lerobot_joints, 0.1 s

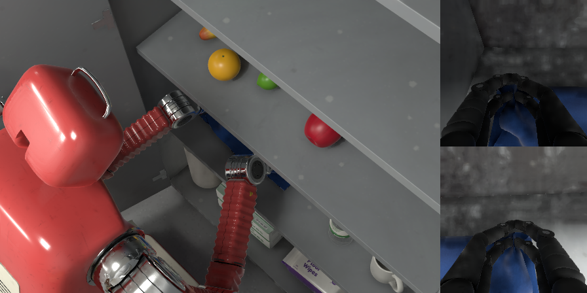R joints 32 6 -32 96 -23 -56 132, 678 -88 478, 84 -1 -54, -1 -100 0, 0, tips 18 -3 146, 18 6 147, -18 7 147, -18 -8 147. L joints 24 -1 -13 100 -13 -49 105, 677 148 476, 83 -2 -55, -3 -100 0, 0, tips 18 1 147, 18 -8 148, -18 -8 146, -18 8 146. Torso joints 145. Camera 30 -637 2071, 27 38 -88, 72 -69 -8
{"right_j1.pos": 31.9, "right_j2.pos": 5.8, "right_j3.pos": -32.5, "right_j4.pos": 96.0, "right_j5.pos": -23.5, "right_j6.pos": -56.0, "right_j7.pos": 131.8, "right_grip.pos": 0, "right_thumb_x.pos": 18.3, "right_thumb_y.pos": -2.9, "right_thumb_z.pos": 145.9, "right_index_x.pos": 18.4, "right_index_y.pos": 5.6, "right_index_z.pos": 147.4, "right_middle_x.pos": -18.4, "right_middle_y.pos": 6.9, "right_middle_z.pos": 147.1, "right_ring_x.pos": -18.4, "right_ring_y.pos": -8.0, "right_ring_z.pos": 147.2, "left_j1.pos": 24.5, "left_j2.pos": -1.2, "left_j3.pos": -13.3, "left_j4.pos": 100.1, "left_j5.pos": -13.4, "left_j6.pos": -49.0, "left_j7.pos": 105.2, "left_grip.pos": 0, "left_thumb_x.pos": 18.4, "left_thumb_y.pos": 1.1, "left_thumb_z.pos": 146.6, "left_index_x.pos": 18.4, "left_index_y.pos": -7.5, "left_index_z.pos": 147.6, "left_middle_x.pos": -18.4, "left_middle_y.pos": -8.2, "left_middle_z.pos": 146.0, "left_ring_x.pos": -18.4, "left_ring_y.pos": 8.1, "left_ring_z.pos": 146.4, "t1.pos": 144.6}

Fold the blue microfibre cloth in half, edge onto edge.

{"right_j1.pos": 35.6, "right_j2.pos": 5.2, "right_j3.pos": -32.9, "right_j4.pos": 89.5, "right_j5.pos": -21.0, "right_j6.pos": -55.1, "right_j7.pos": 132.1, "right_grip.pos": 0, "right_thumb_x.pos": 18.3, "right_thumb_y.pos": 29.7, "right_thumb_z.pos": 120.9, "right_index_x.pos": 18.4, "right_index_y.pos": -43.1, "right_index_z.pos": 104.7, "right_middle_x.pos": -18.4, "right_middle_y.pos": -40.8, "right_middle_z.pos": 105.5, "right_ring_x.pos": -18.4, "right_ring_y.pos": 40.7, "right_ring_z.pos": 105.6, "left_j1.pos": 28.2, "left_j2.pos": -1.5, "left_j3.pos": -12.9, "left_j4.pos": 93.7, "left_j5.pos": -12.3, "left_j6.pos": -49.1, "left_j7.pos": 104.9, "left_grip.pos": 0, "left_thumb_x.pos": 18.4, "left_thumb_y.pos": -33.4, "left_thumb_z.pos": 119.5, "left_index_x.pos": 18.4, "left_index_y.pos": 40.6, "left_index_z.pos": 105.8, "left_middle_x.pos": -18.4, "left_middle_y.pos": 37.1, "left_middle_z.pos": 108.4, "left_ring_x.pos": -18.4, "left_ring_y.pos": -39.0, "left_ring_z.pos": 107.7, "t1.pos": 145.0}
